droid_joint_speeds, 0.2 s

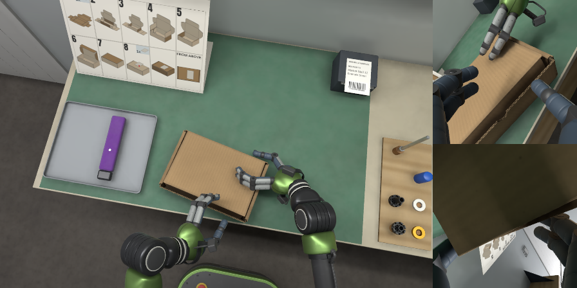R joints -17 3 89 16 -37 -102, 591 64 846, 31 89 -35, -79 44 42, 73, tips 0 -45 145, 12 45 146, -12 44 146. L joints 9 -20 128 42 -101 5, 441 128 896, 75 -43 -51, -67 -48 -57, 67, tips 0 43 146, 12 -41 146, -12 -41 147. Torso joints 604. Base. Camera 391 128 1760, 25 4 -97, 19 -98 1

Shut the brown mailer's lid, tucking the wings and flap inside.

[0.00, 0.00, 0.00, 0.00, 0.00, 0.00, 0.45, 0.000, 0.000, 0.000, 0.000, -0.006, 0.000, 0.000, 0.000, 0.000, -0.02, 0.01, -0.34, -0.03, 0.26, -0.20, 0.47, 0.000, 0.000, 0.000, 0.000, 0.000, 0.000, 0.000, 0.000, 0.000, 0.000, 0.000, 0.000, 0.00]
